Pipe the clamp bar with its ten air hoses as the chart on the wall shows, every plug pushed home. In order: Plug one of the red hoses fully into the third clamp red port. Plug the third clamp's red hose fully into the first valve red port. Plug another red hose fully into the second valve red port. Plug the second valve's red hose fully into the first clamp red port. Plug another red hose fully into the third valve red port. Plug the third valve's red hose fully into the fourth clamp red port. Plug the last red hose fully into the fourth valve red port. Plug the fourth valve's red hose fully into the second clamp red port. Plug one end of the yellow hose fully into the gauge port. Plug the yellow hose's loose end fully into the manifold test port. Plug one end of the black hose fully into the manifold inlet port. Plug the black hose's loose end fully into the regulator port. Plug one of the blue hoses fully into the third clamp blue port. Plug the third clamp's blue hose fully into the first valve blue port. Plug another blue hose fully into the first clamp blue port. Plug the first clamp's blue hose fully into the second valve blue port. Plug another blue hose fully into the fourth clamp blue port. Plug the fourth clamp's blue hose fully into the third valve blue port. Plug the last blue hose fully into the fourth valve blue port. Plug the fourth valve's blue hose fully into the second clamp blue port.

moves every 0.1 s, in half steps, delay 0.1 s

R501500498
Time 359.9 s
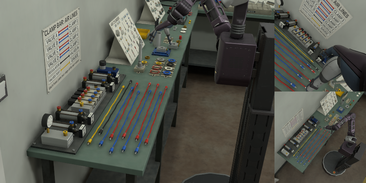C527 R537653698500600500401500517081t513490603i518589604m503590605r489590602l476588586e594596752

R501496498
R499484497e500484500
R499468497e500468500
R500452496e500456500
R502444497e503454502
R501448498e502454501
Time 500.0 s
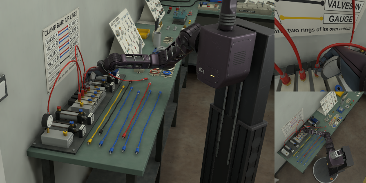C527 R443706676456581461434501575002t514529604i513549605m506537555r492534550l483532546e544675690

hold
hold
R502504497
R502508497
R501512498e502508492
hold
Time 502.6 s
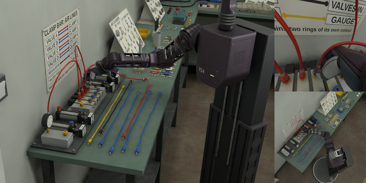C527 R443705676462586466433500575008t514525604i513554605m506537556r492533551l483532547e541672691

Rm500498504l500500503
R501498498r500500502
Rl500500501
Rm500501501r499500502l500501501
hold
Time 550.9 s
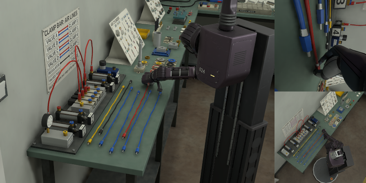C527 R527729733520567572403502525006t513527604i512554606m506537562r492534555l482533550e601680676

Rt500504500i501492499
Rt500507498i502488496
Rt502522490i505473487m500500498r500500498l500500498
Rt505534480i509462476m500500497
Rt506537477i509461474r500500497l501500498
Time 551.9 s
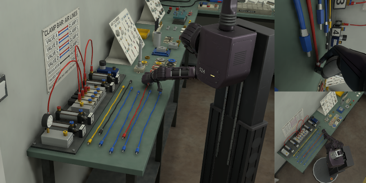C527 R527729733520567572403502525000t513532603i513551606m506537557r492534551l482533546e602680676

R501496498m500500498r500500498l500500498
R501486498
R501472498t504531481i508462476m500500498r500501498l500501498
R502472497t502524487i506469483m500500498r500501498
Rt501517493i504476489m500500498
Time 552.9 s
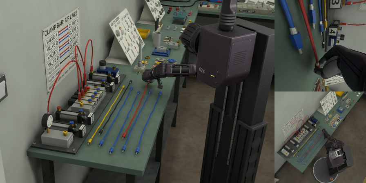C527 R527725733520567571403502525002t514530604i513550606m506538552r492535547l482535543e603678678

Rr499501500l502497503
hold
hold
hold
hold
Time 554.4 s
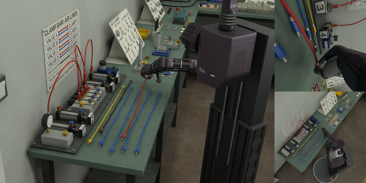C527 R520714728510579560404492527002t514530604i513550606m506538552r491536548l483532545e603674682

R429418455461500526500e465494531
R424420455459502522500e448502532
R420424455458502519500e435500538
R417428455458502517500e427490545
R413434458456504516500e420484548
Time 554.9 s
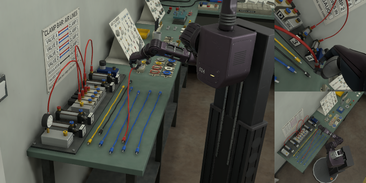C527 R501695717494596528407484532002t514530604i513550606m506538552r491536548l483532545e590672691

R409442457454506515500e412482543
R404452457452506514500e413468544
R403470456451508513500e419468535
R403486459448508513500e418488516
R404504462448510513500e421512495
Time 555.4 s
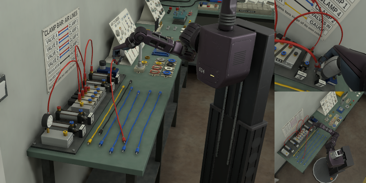C527 R476685705483598487411490544002t513530604i513550606m506538552r491536548l483532545e569666700

R406520463447510515500
R409538465450510514500
R415552466451510515500
R425558469456510516500
R436562474461508514500
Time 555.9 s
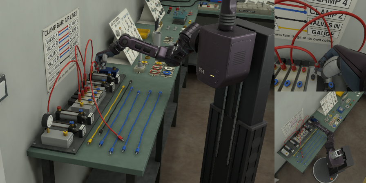C527 R454694696469580448415502553002t513530604i513550606m506538552r491536548l483532545e552674694

R452552479473506510500
R466540482484504507500
R482522487
R494510494499502502500
hold
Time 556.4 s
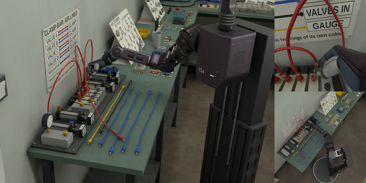C527 R445702692464570439417505555002t513530604i513550606m506538552r491536548l483532545e546677688

hold
hold
hold
hold
R504500498
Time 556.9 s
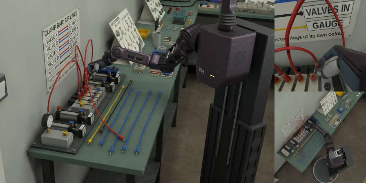C527 R445702692464571439417505555002t513530604i513550606m506538552r491536548l483532545e546677688

hold
hold
hold
hold
hold
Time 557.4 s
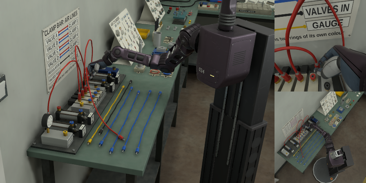C527 R446702692464571439417505555002t513530604i513550606m506538552r491536548l483532545e546678688

hold
hold
hold
hold
hold
hold
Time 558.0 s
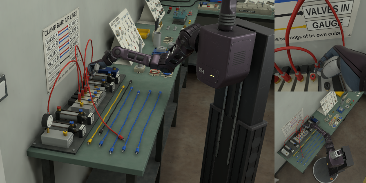C527 R446702692464571439417505555002t513530604i513550606m506538552r491536548l483532545e546678688

hold
hold
hold
R501506479503500507500
R501512463506500513500
R502514466506500513500
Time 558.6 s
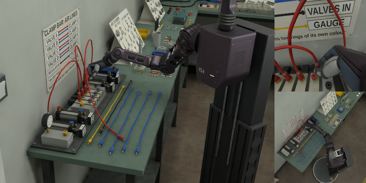C527 R446703689461570441417500555002t513530604i513550606m506538552r491536548l483532545e548680686

R501510479
R501508491
R500508496
R501510498
R501510498
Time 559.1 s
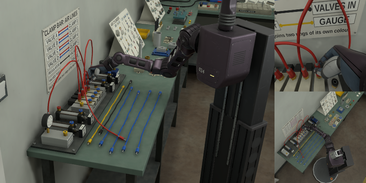C527 R446706687459570441417497555002t513530604i513550606m506538552r491536548l483532545e549682684

R501506498
hold
hold
hold
R499508497
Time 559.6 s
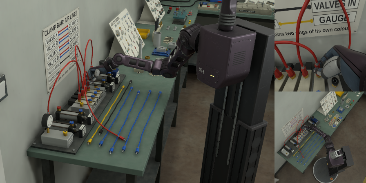C527 R446707687459570441417497555002t514530604i513550605m506538552r491536548l483532545e549682684

R499512497
R501512498
hold
hold
hold
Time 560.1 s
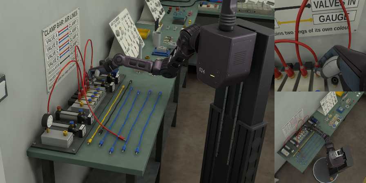C527 R446708687458570442417497555002t515530604i513550605m506538552r491536548l483532545e549683684

R500510496498500496500
R500512496495500497500
R500514496
R502510497
R503510495
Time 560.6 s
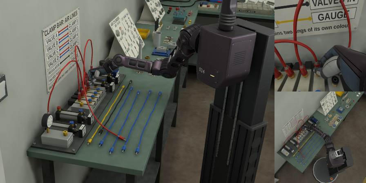C527 R446709687459568440417498555002t516530604i513550605m506538552r491536548l483532545e548683683

hold
hold
hold
hold
R500506496t499514495i503485494l500500501
R500502496t500505499i501495499l500500501
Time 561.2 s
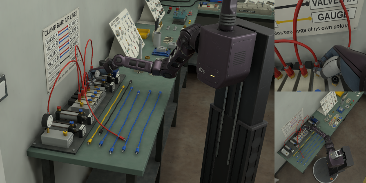C527 R446709687459568440417498555002t516530604i514550605m506538552r491536548l483532545e548683683

Rt500499500i499501500l501500500
R500500496502500497500t500497500i499503500l501500500
R499494495512500491500t500497500i499503500
R497484493521500484500
R496478495524500484500
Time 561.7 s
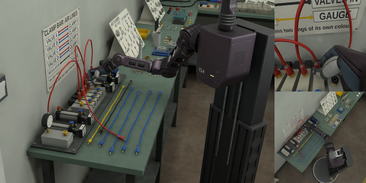C527 R445708687463575445417499555007t516526604i513553606m506538552r491536547l483532545e547681685

R498482496523500486500t499500500i500501500m500500502r500500501l500500501
R498484496520500486500t499500500
R498486496517500487500r500500501
R498490496511500493500m500500501r500500501l500500501
hold
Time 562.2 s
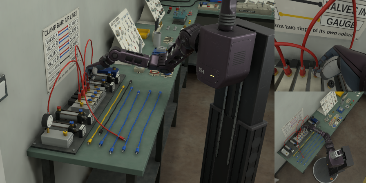C527 R445705687472586458417500555009t515525604i513554606m506538554r491536549l482532546e544678687

R501498498t499499500m500500502r500498503l500500501
Rl500500501
Rt499499500m500498504r500500502l500501502
R501496498t498504500i500494500m499499507r500499504l500501503
R502490497m499499506
R500490496t499504500i501494499
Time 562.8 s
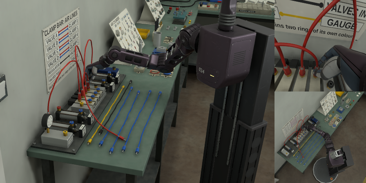C527 R445704687472586458417500555004t513527604i513550606m505537561r491534554l482533550e544677688

Rt500504500m500500501
R501498498t501507498i502491497l501500499
Rt502518493i503481492m500500497r500501498l501500498
R501502498t504528486i506471484r500500497
R501506498t503528486l501500498
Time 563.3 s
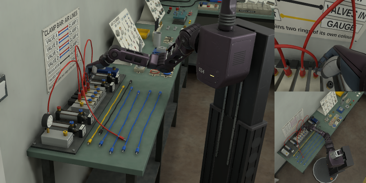C527 R445703687472586458417499555000t513530604i515545605m505537560r491534553l482533549e544677688

R501510498t503526487i504474485m500500497r500500498l501500498
R501514498501500498500t503524489i505477488r500500498
R501520498t502520491i504480490m500500497r500500498l500500498
R501524498t502518493i503483492m500500497r500500498l500500498
R503530499t502515495i503485494r500500498
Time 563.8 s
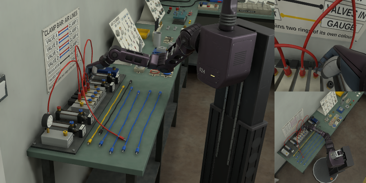C527 R445704687471586458417499555000t513530604i514545605m505537556r492534550l482533546e544677687

R501532498t501514495i502486494m500500498r500501498l500500498
R501536498m500500498r500501498
R499534497i502487495l500501499
R502534497t501517494i503485493m500501498r500501499l500501499
R500534496t501521492i504481491
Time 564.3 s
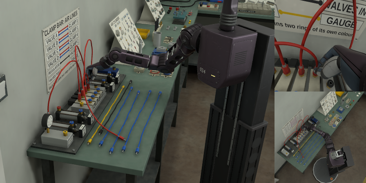C527 R445706687470586458417498555000t514529604i514544605m505537553r492535548l482534544e544678687

Rt501522491i504480490r500501499l500501499
Rt501523491i504480490
R500526496r500501499
R501512494
R500500493
R500492493t501520492i503482491
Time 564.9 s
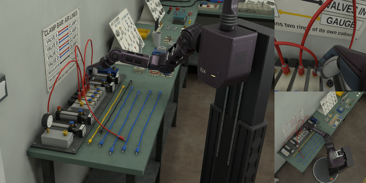C527 R445706687471586458417499555000t514530604i514544605m505538553r492536547l482535543e544678687

R500490493t501517494i503484493
R500490496t501515495i502486494
R500492496t501513496i502487495
Rt501509498i502491497
Rt501504499i501495499m500500501r500500501
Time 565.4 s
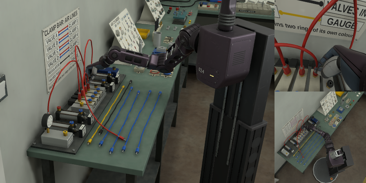C527 R445705687472587459417500555000t512530604i514545605m505538553r492536547l482535543e544678687

Rm500500502l500500501
R501496498t501502499i500498499l501499502
R503496499t501498499i499504499m500499506r500498505l501499504
R508490507t501495500i499509499m500499507r500499504l501498506
R515484514t501494500i499510500r500498506
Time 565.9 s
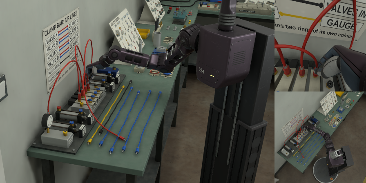C527 R445704687472587459417500555001t512528604i513547605m505537557r492535550l482534546e544677688

R527480521i499507500m500499503
R544474524t500498500m500500502
R575466514r500500502
R604456501
R619460480499494497500e600500513
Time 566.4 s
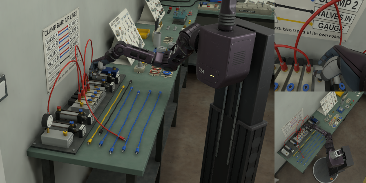C527 R457697692472587459417499556011t513523604i513556605m505537562r492533555l482532550e558677692

R618468458498488492500e599480522
R608484432491480483500e585462529
R595496415485474475500e561444539
R577510402480470467500e527452532
R563520393474472461500e498454531
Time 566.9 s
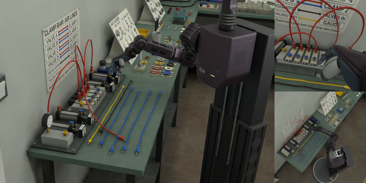C527 R485692678489586451411513543011t513523604i513556605m505537562r492534556l482532550e576669698

R544526391472476458500e468460530
R533532389470480452500e444456532
R521534394472482449500e419460526
R515536397473486447500e407474512
R506536399478488447500e391474503
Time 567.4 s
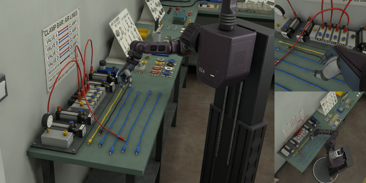C527 R496698651530568434418554519011t513523604i513556605m505537562r492534556l482532550e561660704

R504536400481488447500e378466495
R500534407488490446500
R496532416494494448500
R493526426500498453500
R490524434503500455500e419518445
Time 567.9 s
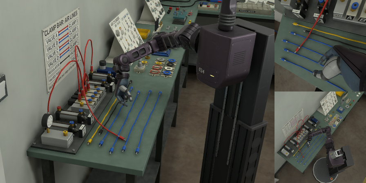C527 R497706628561538430451587504011t513523604i513556605m505537562r492534556l482532550e532655698

R491522441508500458500e434530440
R491518446511502462500e445534440
R493514449514504464500e453530442
R493512454515506467500e450510447
R493510456519506467500e444490450
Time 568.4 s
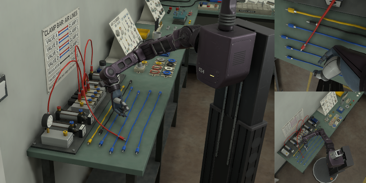C527 R495710614570520432484598512011t513523604i513556605m505537562r492534556l482532550e518661683

R493510461521508468500e443476452
R494508466526512469500e446470454
R495506469527514470500e449468453
R495504469530516469500e452468451
R496502472533518468500e457464451
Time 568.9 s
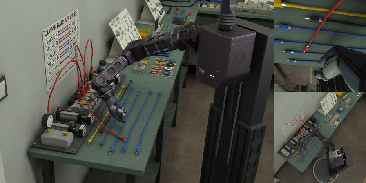C527 R493712604568514429514594532011t513523604i513556605m505537562r492534556l482532550e504655671

R495500476537522469500e460464450
R496498479542524469500e464464451
R498496480543526470500e467466450
R499494483543528470500e473466456
R499494486545532471500e479470462
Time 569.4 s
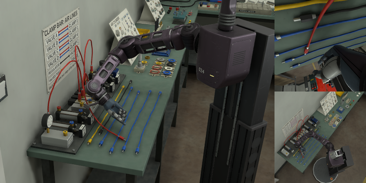C527 R492712598558523421546570554011t513523604i513556605m505537562r492534556l482532550e495646659

R500492488550534471500e483472466
R501492491548534475500e488478477
R502492492547534476500
R504490493546536478500
R503490495545536480500
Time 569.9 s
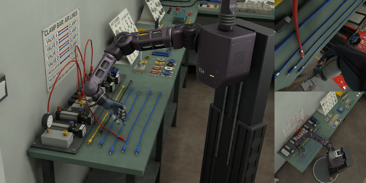C527 R490711596541544420576532556011t513523604i513556605m505537562r492534556l482532550e492640653

R502492497542534483500
R502494497539530486500
R504496498529524490500
R504498498520516493500
R503500499512508495500
